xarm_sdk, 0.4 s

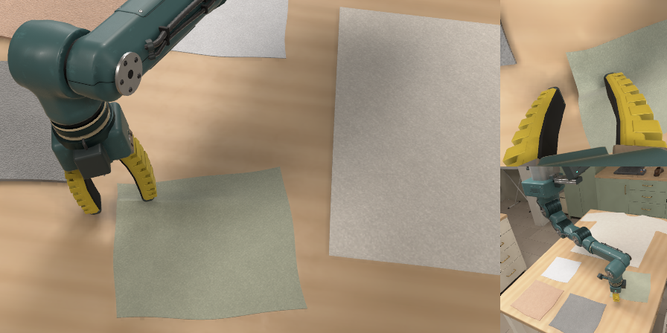R 498 -199 907, -7 23 -97, -26 93 24, 51. Camera 1138 -18 1692, -67 -3 -74, -11 99 6
arm.set_servo_cartesian([498.1, -199.5, 906.7, 166.0, -0.2, -164.4])
arm.set_gripper_position(469)

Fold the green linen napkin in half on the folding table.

arm.set_servo_cartesian([495.0, -188.3, 897.1, 164.3, 0.0, -164.7])
arm.set_gripper_position(462)
